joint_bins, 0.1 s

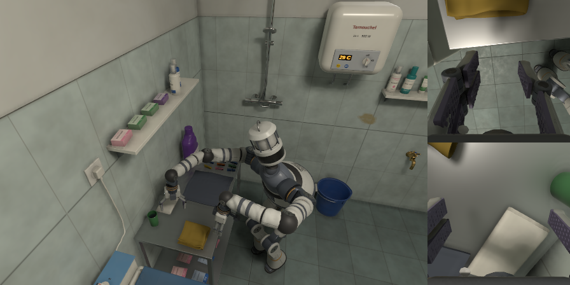R joints 134 22 81 47 -78 -88 -51, 618 -202 776, 11 7 -99, 96 -25 9, 114. L joints 152 27 75 94 -66 -79 13, 468 74 823, 11 -11 -99, -77 -64 -1, 48. Torso joints 293. Camera 829 726 1895, -38 -72 -59, -87 49 -3

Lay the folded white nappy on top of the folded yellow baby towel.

128 132 126 125 130 127 136 242 132 133 128 137 130 128 132 102 128
